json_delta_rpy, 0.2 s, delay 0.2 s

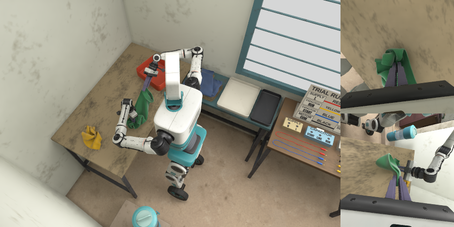R 425 -202 1020, 9 76 -64, 14 63 77, 9. L 451 -12 828, 0 -1 -100, 92 -39 0, 4. Base. Camera -322 742 2596, 26 -45 -85, -90 -43 -4

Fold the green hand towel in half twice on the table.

{"right": {"position": {"x": -0.2, "y": -0.5, "z": 1.0}}, "left": {"position": {"x": -0.4, "y": -0.9, "z": -0.6}, "rotation": {"roll": 0.2, "pitch": 0.0, "yaw": 0.3}, "grip": 0.05}}
